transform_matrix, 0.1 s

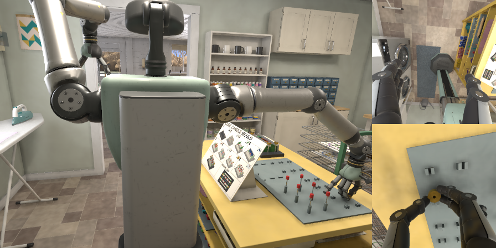R 51 -896 872, 1 1 -100, 8 100 1, 16, tips 0 -17 144, 23 14 146, 0 17 147, -23 94 136. L 506 223 1361, 0 0 -100, 0 -100 0, 126, tips 0 76 145, 23 -74 147, 0 -74 147, -23 -74 147. Base. Camera -642 53 1432, 94 -24 -26, -24 -97 3
right matrix: -0.997 0.083 0.012 0.051 0.083 0.997 0.009 -0.896 -0.011 0.010 -1.000 0.872; gripper: 0.016; thumb: 0.000 -0.017 0.144; index: 0.023 0.014 0.146; middle: 0.000 0.017 0.147; ring: -0.023 0.094 0.136
left matrix: 1.000 0.000 -0.001 0.506 0.000 -1.000 0.002 0.223 -0.001 -0.002 -1.000 1.361; gripper: 0.126; thumb: 0.000 0.076 0.145; index: 0.023 -0.074 0.147; middle: 0.000 -0.074 0.147; ring: -0.023 -0.074 0.147
base: 0.000 0.000 0.000

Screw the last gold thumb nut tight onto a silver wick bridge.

right matrix: -0.996 0.085 0.007 0.049 0.085 0.996 0.006 -0.894 -0.006 0.006 -1.000 0.897; gripper: 0.002; thumb: 0.000 -0.011 0.142; index: 0.023 0.011 0.145; middle: 0.000 0.009 0.145; ring: -0.023 0.089 0.140
left matrix: 1.000 0.000 -0.001 0.506 0.000 -1.000 0.002 0.224 -0.001 -0.002 -1.000 1.361
